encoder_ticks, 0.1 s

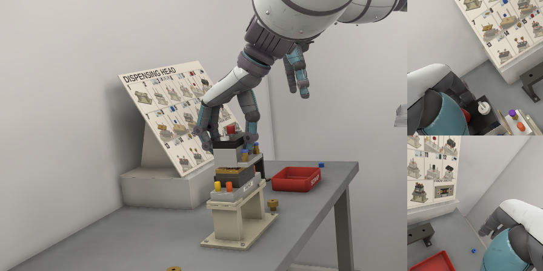R joints 147 22 -94 93 77 -111 113, 794 -31 259, -1 -1 -100, 64 -77 0, 74, tips 21 -5 153, 21 125 154, 9 54 93. L joints -1 135 34 110 83 -50 71, 792 283 188, 1 -1 -100, -99 -17 -1, 44, tips 22 -25 153, 29 -90 154, 5 -90 154. Torso joints 279. Camera 199 1113 404, 61 -77 -18, -79 -60 -11
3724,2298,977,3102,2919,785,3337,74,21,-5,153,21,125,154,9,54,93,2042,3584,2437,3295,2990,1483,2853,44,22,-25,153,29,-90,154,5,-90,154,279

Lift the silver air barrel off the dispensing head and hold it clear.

3724,2299,978,3104,2919,784,3337,59,21,6,153,21,114,155,9,55,92,2058,3585,2445,3287,3018,1469,2829,30,24,-51,147,29,-72,150,6,-80,151,279
